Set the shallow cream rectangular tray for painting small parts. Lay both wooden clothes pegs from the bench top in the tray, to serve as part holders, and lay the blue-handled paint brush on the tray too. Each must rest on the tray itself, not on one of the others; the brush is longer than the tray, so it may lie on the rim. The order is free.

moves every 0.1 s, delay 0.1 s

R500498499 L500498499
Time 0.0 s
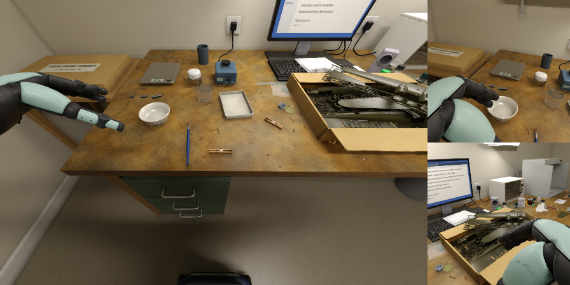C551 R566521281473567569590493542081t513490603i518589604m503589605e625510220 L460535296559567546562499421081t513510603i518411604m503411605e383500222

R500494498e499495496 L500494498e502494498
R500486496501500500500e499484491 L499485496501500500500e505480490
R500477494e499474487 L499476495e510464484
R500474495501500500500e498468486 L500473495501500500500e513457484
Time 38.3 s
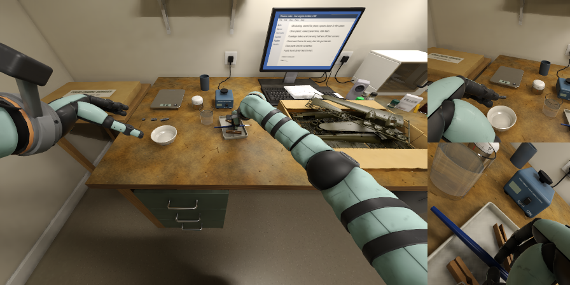C546 R524610382491600499487500599003t515527590i516548591m505538554e564567293 L460542307559567545562499421081t513510603i518411604m503411605e391495225

Rt500497500i499504500m500499502
Rt500499500m500499504
Rt500501500i500502500m500499506
R501496499t500499500i500503500m500500505
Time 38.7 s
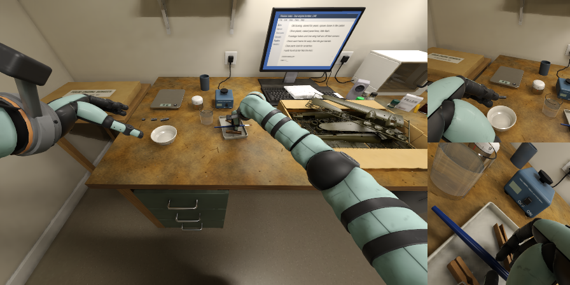C546 R523609382491600499487500599008t515524590i515553591m505537556e564567293 L460542307559567546562499421081t513510603i518411604m503411605e391495225

R501492499m500500504
R501484498t499498500
R502474498
R502465498
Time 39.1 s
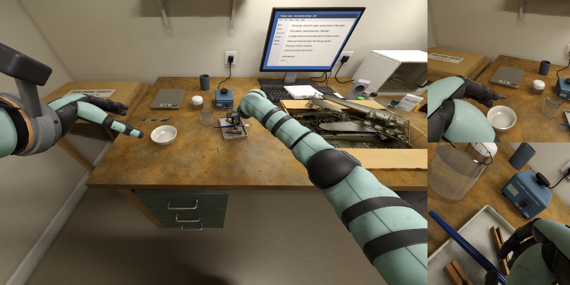C546 R524606382491600499487500599010t515523590i515556591m505536562e565565293 L460542307559567545562499421081t513510603i518411604m503411605e391495224

R502456498
R504454498
R505458498
R505470499
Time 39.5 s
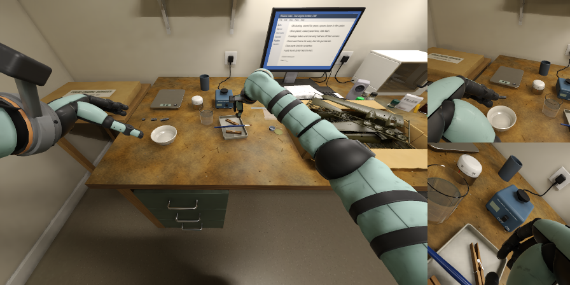C546 R525589382491600499487500599011t514523590i515556591m505536562e566558294 L460542307559567546562499421081t513510603i518411604m503411605e391495225

R503486499
hold
hold
hold
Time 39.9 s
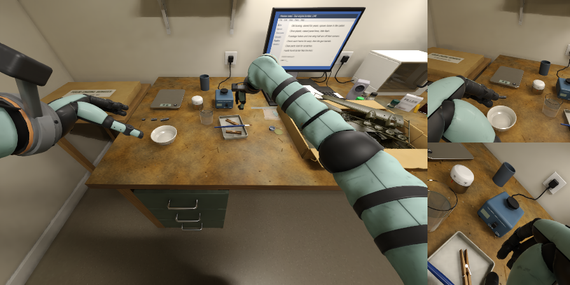C546 R526582382491600499487500599011t514523590i515556591m505536562e566554295 L460542307559567545562499421081t513510603i518411604m503411605e391495225

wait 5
R500498497
hold
hold
hold
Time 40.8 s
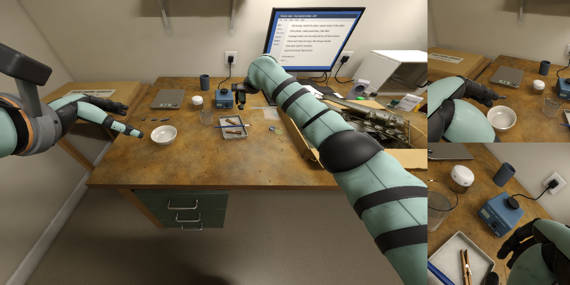C546 R526582382491600499487500599011t514523590i515556591m505536562e566554295 L460542307559567546562499421081t513510603i518411604m503411605e391495225

hold
hold
hold
hold
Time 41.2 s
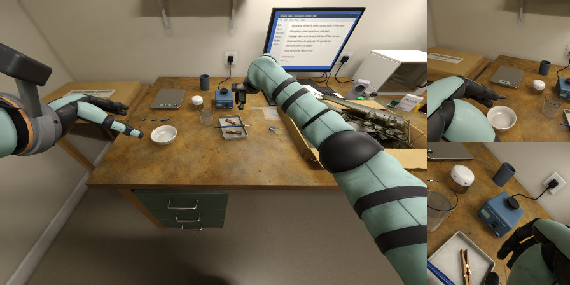C546 R526582382491600499487500599011t514523590i515556591m505536562e566554295 L460542307559567546562499421081t513510603i518411604m503411605e391495225

hold
hold
hold
hold
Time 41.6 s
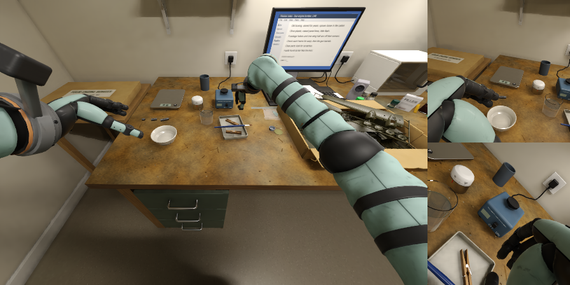C546 R526582382491600499487500599011t514523590i515556591m505536562e566554295 L460542307559567546562499421081t513510603i518411604m503411605e391495225

done
